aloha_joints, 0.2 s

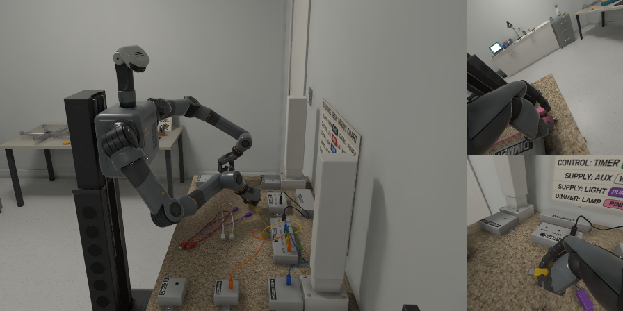R joints 28 12 -57 89 14 -53 74, 524 151 28, -14 51 -85, 99 11 -10, 3, tips 17 33 123, 25 59 124, 6 45 63, -14 43 56. L joints 48 78 -78 69 -83 96 9, 397 482 36, -2 13 -99, 99 12 0, 9, tips 17 -29 123, 25 -64 125, 6 -44 75, -13 -40 66. Torso joints 647. Base. Camera 497 -1399 808, -3 94 -34, 100 3 0
[0.835, 1.358, -1.361, 1.207, -1.448, 1.674, 0.153, 0.09, 0.017, -0.029, 0.123, 0.025, -0.064, 0.125, 0.006, -0.044, 0.075, -0.013, -0.040, 0.066, 0.489, 0.205, -0.990, 1.559, 0.244, -0.925, 1.287, 0.03, 0.017, 0.033, 0.123, 0.025, 0.059, 0.124, 0.006, 0.045, 0.063, -0.014, 0.043, 0.056, 0.647, 0.000, 0.000, 0.000]

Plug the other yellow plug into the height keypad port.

[0.835, 1.358, -1.361, 1.207, -1.448, 1.674, 0.154, 0.10, 0.017, -0.029, 0.123, 0.026, -0.065, 0.124, 0.006, -0.044, 0.074, -0.013, -0.040, 0.066, 0.500, 0.217, -0.984, 1.594, 0.258, -0.956, 1.291, 0.00, 0.020, 0.041, 0.121, 0.024, 0.051, 0.121, 0.006, 0.045, 0.063, -0.013, 0.042, 0.057, 0.647, 0.000, 0.000, 0.000]
